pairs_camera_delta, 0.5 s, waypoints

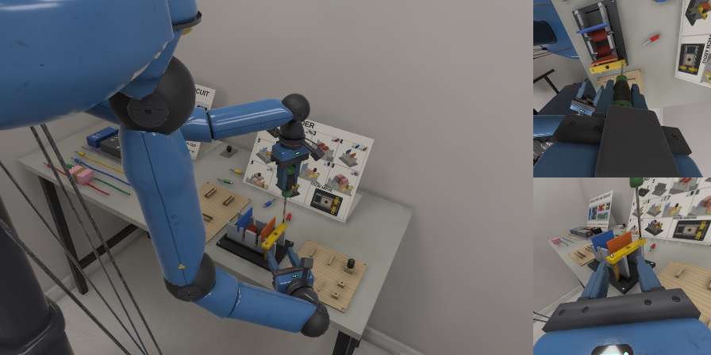R 38 216 1042, -30 -48 82, 95 -13 28, 50. L 58 13 1065, -5 82 57, 81 -30 50, 30. Base. Camera 855, 5 -82 -57

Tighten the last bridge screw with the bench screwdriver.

R: position x=+0 y=+0 z=+0 rotation rx=-0.2 ry=+0.2 rz=+0.0 | L: position x=-1 y=+5 z=+4 rotation rx=-0.5 ry=+6.4 rz=+4.3 grip=-10 | base forward=+0 left=-1 turn_left=+0.0
